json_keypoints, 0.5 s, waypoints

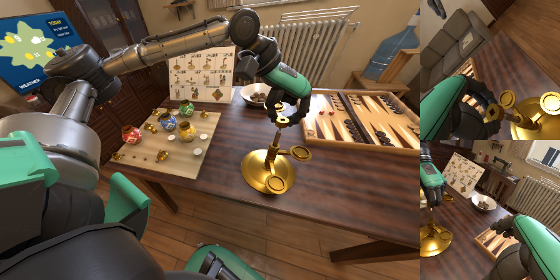R 512 -229 346, -10 37 -92, 73 66 19, 96, tips 15 -12 123, 21 106 124, 4 106 125, -13 107 122, -28 104 102. L 478 85 236, 8 0 -100, -32 95 -3, 19, tips 14 -30 124, 24 -65 125, 7 -63 125, -11 -43 56, -22 -42 51. Base. Head 35 37. Camera 154 50 476, 52 46 -72, 57 -81 -11
{"right": {"points": [523.6, -273.2, 457.2, 469.4, -266.6, 335.6, 554.3, -190.6, 357.2], "thumb": [15.0, -12.0, 123.1], "index": [21.1, 105.6, 124.2], "middle": [4.0, 106.2, 125.3], "ring": [-12.5, 106.7, 121.6], "little": [-28.1, 104.4, 102.2]}, "left": {"points": [468.4, 84.7, 355.5, 472.0, 103.2, 235.4, 484.5, 66.5, 236.4], "thumb": [14.1, -30.3, 123.7], "index": [23.9, -65.5, 125.1], "middle": [6.6, -62.6, 125.0], "ring": [-10.5, -43.0, 56.2], "little": [-22.0, -41.8, 50.7]}, "base": [0.0, 0.0, 0.000], "head": [0.619, 0.647]}

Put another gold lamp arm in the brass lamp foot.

{"right": {"points": [523.4, -273.1, 457.2, 469.3, -266.6, 335.7, 554.2, -190.6, 357.2], "thumb": [14.9, -11.9, 123.1]}, "left": {"points": [460.4, 81.5, 337.4, 471.9, 95.1, 218.1, 480.4, 72.5, 218.8], "thumb": [18.3, -59.3, 111.7], "index": [21.1, -48.7, 119.2], "middle": [5.5, -49.6, 118.3], "ring": [-10.7, -43.2, 56.1], "little": [-21.3, -41.0, 51.3]}, "base": [0.0, -0.1, 0.000]}
